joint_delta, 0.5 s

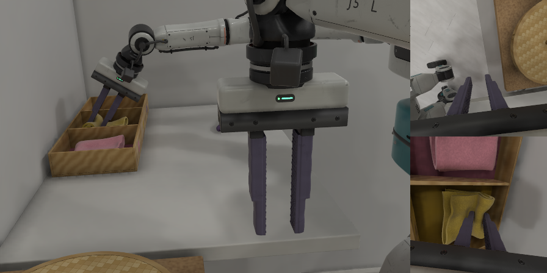R joints 86 35 -86 39 -106 57 -77, 755 -441 40, 54 -15 -83, 83 -3 55, 22. L joints 102 50 -87 108 101 -98 -33, 429 221 112, 0 0 -100, 100 -4 0, 32. Torso joints 254. Base. Camera 532 649 373, -5 -94 -34, -100 7 -5

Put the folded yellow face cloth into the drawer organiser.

R493496500493498486501518 L500499500498500500499500 B500500500
